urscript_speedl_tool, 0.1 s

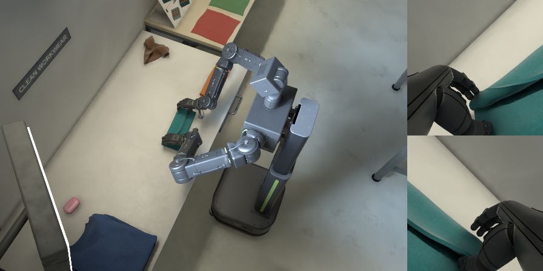R -62 1810 1171, -28 96 9, -91 -29 30, 42, tips 12 12 104, 18 67 105, 3 66 105, -10 65 103, -24 66 92. L -129 1810 966, -28 96 9, 91 29 -30, 44, tips 13 -12 104, 17 -68 105, 4 -68 105, -11 -66 102, -23 -68 92. Base. Camera 2641, 3 87 49, 100 -3 0

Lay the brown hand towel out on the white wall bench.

speedl(in_tool([0.002, -0.002, -0.012, 0.17, 0.01, 0.00]), a=5) # right
rq_move(117) # right
set_thumb([0.000, 0.000, 0.000]) # right
set_index([0.000, 0.000, 0.000]) # right
set_middle([0.000, 0.000, 0.000]) # right
set_ring([0.000, 0.000, 0.000]) # right
set_little([0.000, 0.000, 0.000]) # right
speedl(in_tool([-0.004, 0.001, -0.005, -0.17, -0.01, -0.01]), a=5) # left
rq_move(115) # left
set_thumb([0.000, 0.000, 0.000]) # left
set_index([-0.005, 0.011, -0.004]) # left
set_middle([-0.010, 0.010, 0.001]) # left
set_ring([0.000, 0.000, 0.000]) # left
set_little([0.000, 0.000, 0.000]) # left
set_base([0.000, 0.000, 0.00])
